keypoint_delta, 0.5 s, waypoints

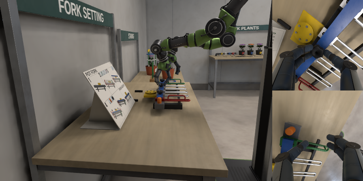R 271 265 1551, 17 98 5, 94 -17 28, 46, tips 0 -32 145, 12 31 147, -12 31 147. L 155 285 1305, -17 98 -6, 92 18 36, 26, tips 0 23 144, 12 -20 146, -12 -21 146. Base. Camera 396, -1 24 97, 100 4 0

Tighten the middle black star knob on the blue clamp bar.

R500500499504499501495501499t500500501i500500500m500499500 L491500470493497508543503592t500483494i500511496m500513495 B500500500
